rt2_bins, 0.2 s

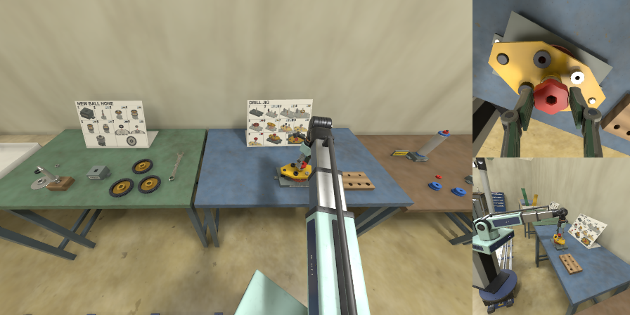R 665 241 124, -1 0 -100, 90 -43 -1, 46. Base. Camera 22 216 716, 58 40 -71, 56 -83 0

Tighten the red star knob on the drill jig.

0 128 128 128 128 129 112 159 128 128 128
